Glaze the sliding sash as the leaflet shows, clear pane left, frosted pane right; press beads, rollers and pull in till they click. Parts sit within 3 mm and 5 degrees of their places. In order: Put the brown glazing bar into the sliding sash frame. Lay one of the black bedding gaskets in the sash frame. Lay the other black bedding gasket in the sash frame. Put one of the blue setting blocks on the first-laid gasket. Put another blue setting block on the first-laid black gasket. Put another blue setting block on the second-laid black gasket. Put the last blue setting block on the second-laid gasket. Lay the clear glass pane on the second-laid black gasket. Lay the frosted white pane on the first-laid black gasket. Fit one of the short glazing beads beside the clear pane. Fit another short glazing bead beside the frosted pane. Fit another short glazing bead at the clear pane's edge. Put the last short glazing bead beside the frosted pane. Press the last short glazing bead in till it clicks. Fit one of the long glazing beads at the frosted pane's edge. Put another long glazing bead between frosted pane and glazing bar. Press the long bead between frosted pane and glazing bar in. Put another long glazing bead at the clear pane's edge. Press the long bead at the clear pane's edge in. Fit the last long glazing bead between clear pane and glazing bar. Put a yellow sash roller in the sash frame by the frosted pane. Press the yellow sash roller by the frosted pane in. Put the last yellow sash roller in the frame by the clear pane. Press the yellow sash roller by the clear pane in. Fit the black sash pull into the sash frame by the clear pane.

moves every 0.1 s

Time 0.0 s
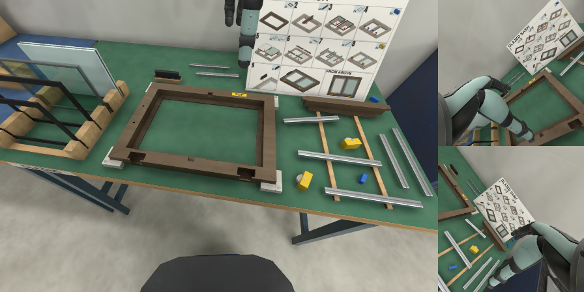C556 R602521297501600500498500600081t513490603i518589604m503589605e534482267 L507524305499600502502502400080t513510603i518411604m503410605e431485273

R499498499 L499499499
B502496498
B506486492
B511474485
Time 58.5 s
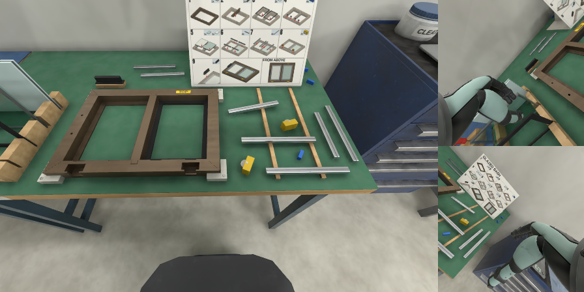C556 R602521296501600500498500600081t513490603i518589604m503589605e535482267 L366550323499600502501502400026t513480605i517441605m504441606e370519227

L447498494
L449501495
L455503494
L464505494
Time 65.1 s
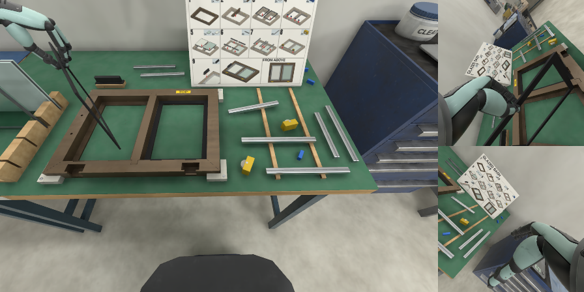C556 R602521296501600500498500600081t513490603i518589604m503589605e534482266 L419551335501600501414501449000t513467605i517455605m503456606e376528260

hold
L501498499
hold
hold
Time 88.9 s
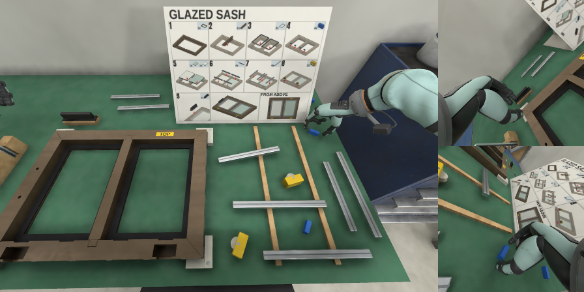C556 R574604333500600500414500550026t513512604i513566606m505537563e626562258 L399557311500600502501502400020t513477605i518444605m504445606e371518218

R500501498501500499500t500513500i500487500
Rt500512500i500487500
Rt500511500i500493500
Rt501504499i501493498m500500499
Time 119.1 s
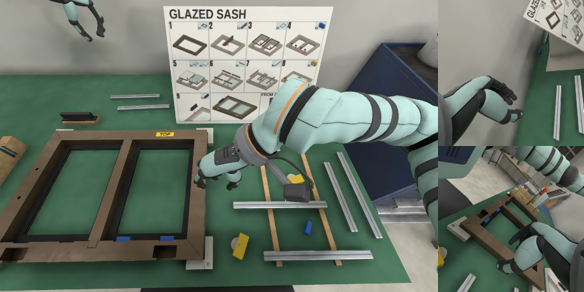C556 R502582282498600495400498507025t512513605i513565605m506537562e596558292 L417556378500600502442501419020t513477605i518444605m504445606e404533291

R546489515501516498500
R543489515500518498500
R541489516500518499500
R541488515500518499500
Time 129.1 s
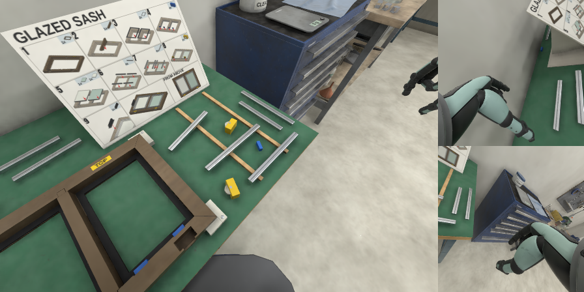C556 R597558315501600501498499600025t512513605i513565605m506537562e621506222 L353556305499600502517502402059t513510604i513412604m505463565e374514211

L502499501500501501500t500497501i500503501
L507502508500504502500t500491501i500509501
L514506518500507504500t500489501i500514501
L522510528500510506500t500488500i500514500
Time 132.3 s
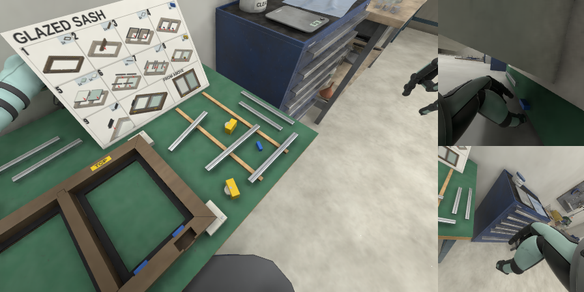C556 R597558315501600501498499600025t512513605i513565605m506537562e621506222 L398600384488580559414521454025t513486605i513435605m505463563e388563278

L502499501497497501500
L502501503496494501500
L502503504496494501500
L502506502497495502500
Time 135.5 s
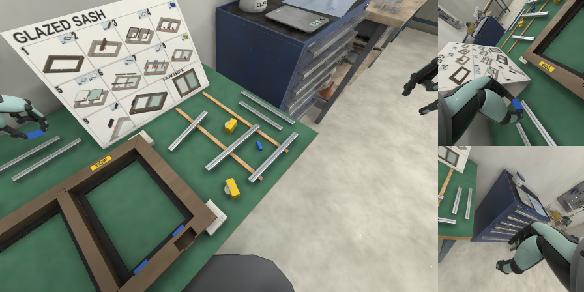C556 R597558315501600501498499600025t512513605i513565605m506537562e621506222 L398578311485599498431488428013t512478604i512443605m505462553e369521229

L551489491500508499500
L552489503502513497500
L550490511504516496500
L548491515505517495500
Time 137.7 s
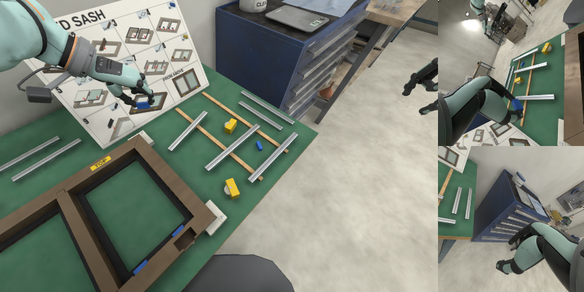C556 R597558315501600501498499600025t512513605i513565605m506537562e621506222 L456569325506598521401509487013t512478604i512443605m505462553e378544269

hold
hold
B499500502
B496500509
B491500520
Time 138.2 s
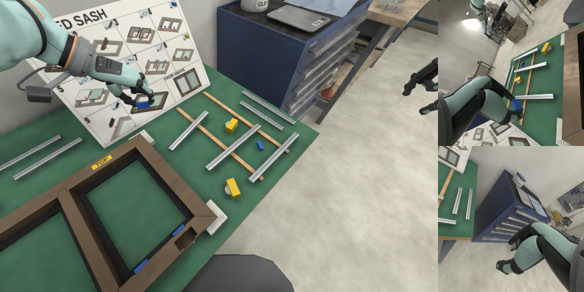C556 R597559315501600500498500600025t512513605i513565605m506537562e620506221 L456569325506598520401509487013t512478604i512443605m505462553e378544269

B485500532
B481500543
B477499552
B473498560
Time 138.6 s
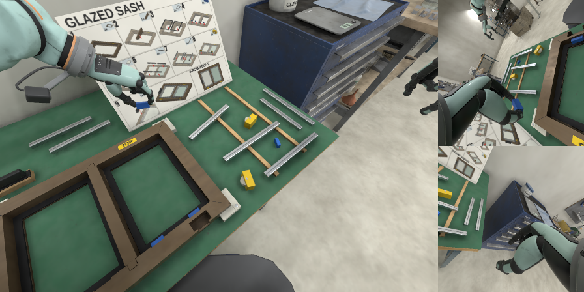C556 R597558315501600501498499600025t512513605i513565605m506537562e621506221 L456569324506598521401509487013t512478604i512443605m505462553e378544269

B470498566
B468499571
B467498575
B466498576
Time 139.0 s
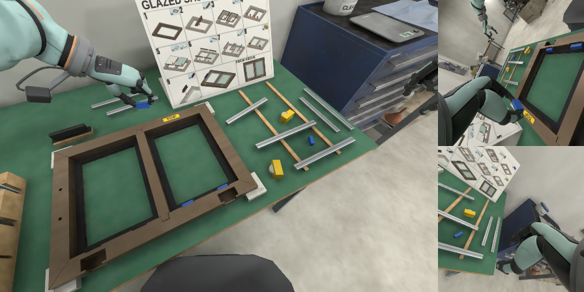C556 R597558315501600501498499600025t512513605i513565605m506537562e621506221 L456569325506598521401509487013t512478604i512443605m505462553e378544269

B466498575
B467498574
B469498570
B471499565
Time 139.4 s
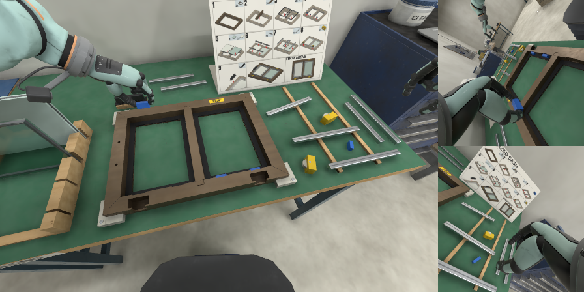C556 R597558315501600501498499600025t512513605i513565605m506537562e620506224 L456569325506598521401509487013t512478604i512443605m505462553e377544265

B474499557
B478499549
B482499539
B487500528
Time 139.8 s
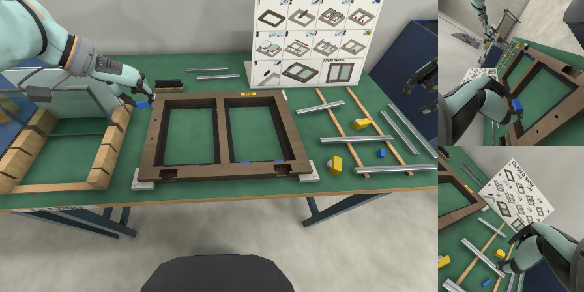C556 R597558315501600501498499600025t512513605i513565605m506537562e621506223 L456569325506598521401509487013t512478604i512443605m505462553e379544270

B492500518
hold
hold
L502500500 B500500500
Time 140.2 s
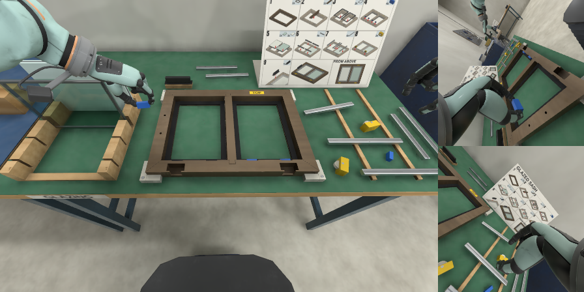C556 R597559316501600501498499600025t512513605i513565605m506537562e621506222 L456569325506598521401509487013t512478604i512443605m505462553e378544270

L508504498502502500500
L516509497504504500500
L527517498506507500500
L536525499507509499500
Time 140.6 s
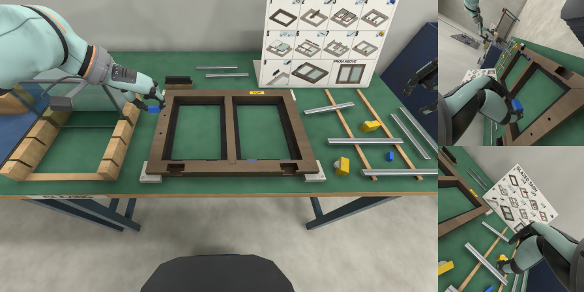C556 R597558315501600501498499600025t512513605i513565605m506537562e621506222 L462572325507597524401509492013t512478604i512443605m505462553e381548273

L538528498509509499500
L536527497512508499500
L533525495514506499500
L529524494515504498500
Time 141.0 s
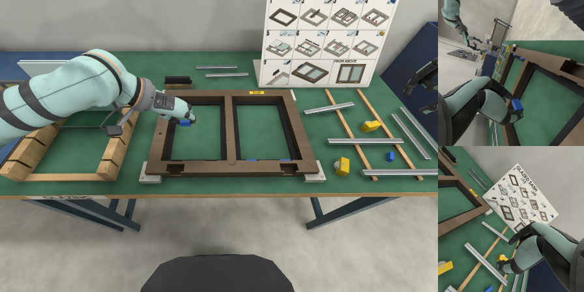C556 R597558315501600501498499600025t512513605i513565605m506537562e620506221 L480587324512591540401510507013t512478604i512443605m505462553e388560279

L522525495513502498500
L514527497509500498500
L507523498505500499500
L502517498503500500500
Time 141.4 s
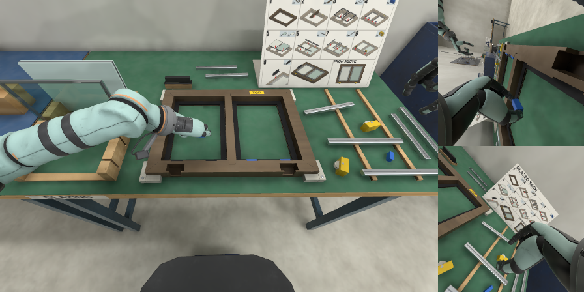C556 R597558315501600501498499600025t512513605i513565605m506537562e620506222 L487598324515584552401511510013t512478604i512443605m505462553e392571279

L499509498
hold
hold
L500499499
hold
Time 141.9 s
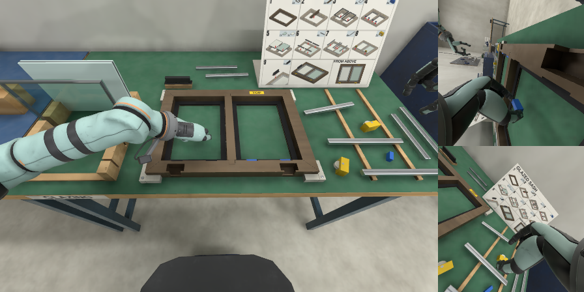C556 R597558315501600501498499600025t512513605i513565605m506537562e620506222 L487601324515584553401511510013t512478604i512443605m505462553e392573278

L499502499499500500500
L499505499498500499500
L499506499498500499500
L498506499t500487497i502513497
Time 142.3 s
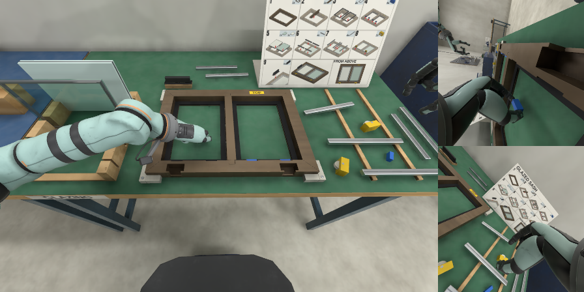C556 R597558315501600501498499600025t512513605i513565605m506537562e620506222 L487603323515585551401512510013t512478604i512443605m505462553e392574278

L499503499t500496499i501504499
L500500500t500501500i500499500
Li500499500
L500498499499500500500t501502500i500498500
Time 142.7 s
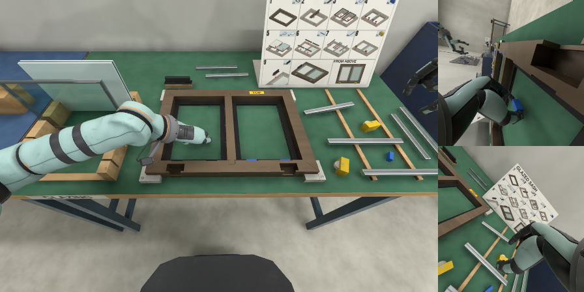C556 R597558315501600501498499600025t512513605i513565605m506537562e620506222 L487604324515585551401512510015t511480605i512441605m505462553e392575278

L499494499496500501500t500502500i500498500
L499490500493499502500t500506500i500495500m500500501
L500490501489498502500t500508500i500493500m500501505
L500493502485498503500t501506500m500502506
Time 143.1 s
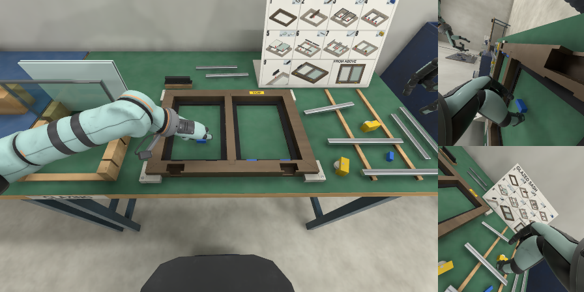C556 R597558315501600501498499600025t512513605i513565605m506537562e620506222 L487602324512590541401510507022t512485605i512436605m505463554e393570281

L500494502482499504500i500497500m500501506
L500493502482498504500m500500505
L500494503482498504500
L500495502483498504500
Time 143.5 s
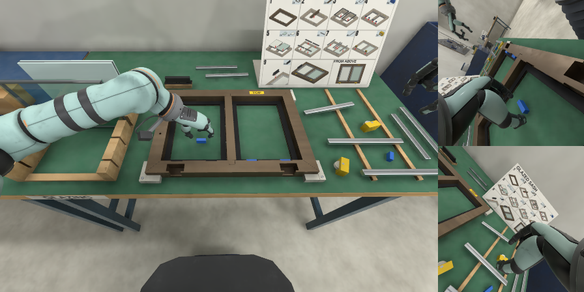C556 R597558315501600501498499600025t512513605i513565605m506537562e620506222 L487600325506598519400506503026t513488605i512433605m505464560e398563287

L500495501487498503500m500500501
L500496500491499502500m500500501
L500497500495500501500
hold
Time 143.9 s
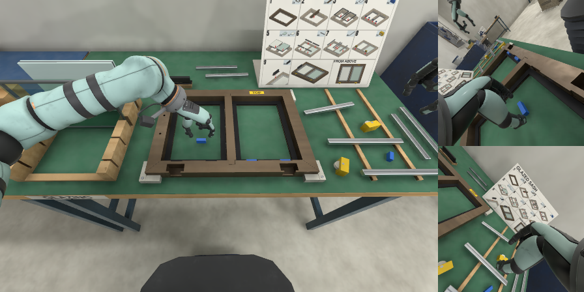C556 R597558315501600501498499600025t512513605i513565605m506537562e620506222 L487598325502600500400502501027t513488605i512433605m505464562e402560290

hold
L499504498501500500500
L499509498502500500500
L499511499
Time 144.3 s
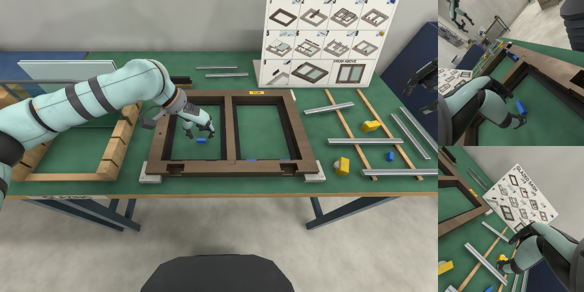C556 R597558315501600501498499600025t512513605i513565605m506537562e620506222 L487601325502600501400502501027t513488605i512433605m505463562e402562290

L499509499501500500500t500497500i500503500
L498505499500500500500t500491500i500509500
L498501499499500500500t500488500i500512500
L499499499499500500500t500488500i501513500
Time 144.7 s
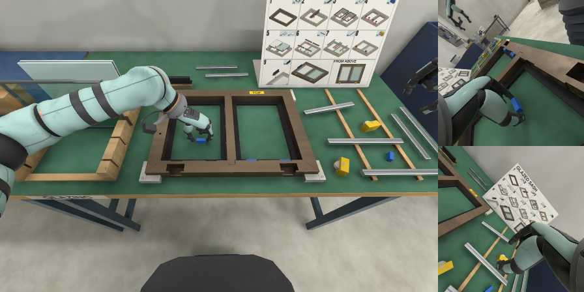C556 R597558315501600501498499600025t512513605i513565605m506537562e620506222 L487604325502600501400502501016t513481605i512441606m505463562e402564289

Lt500489500i501511500
Lt501497499i501505499
L499497499t501491497i502510496m500500498
L499489499500501500500t502484495i503516494m500500497
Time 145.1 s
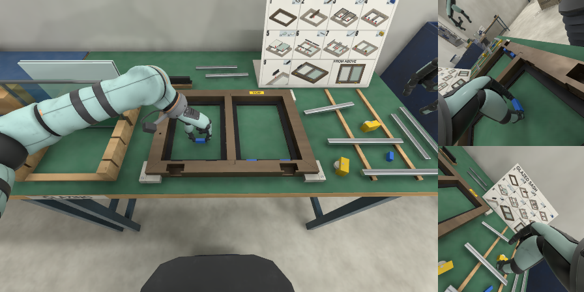C556 R597558315501600501498499600025t512513605i513565605m506537562e620506222 L487603325502600501400502501014t513480605i513444606m505463562e402563289

L500478497499502500500t501483494
L502468493496503500500t502482495i502517495m500500497
L504462489492503500500m500500497
L508470483488502500500
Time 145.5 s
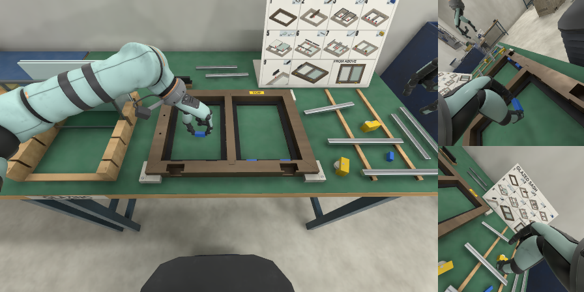C556 R597558315501600501498499600025t512513605i513565605m506537562e620506222 L488591322501600494400502504012t513479604i513444606m505463558e403556291

L512484478484502500500m500500497
L513499477483502501500
L512510479483502501500
L509519484486502501500m500500498
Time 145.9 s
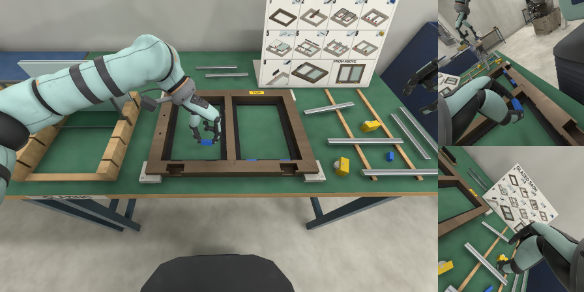C556 R597559315501600501498499600025t512513605i513565605m506537562e620506222 L493589313500595470400502507012t513479604i513444606m505463555e408556294

L504525490490503501500
L501522494493503500500
L500517497m500499499
L499509498499501500500
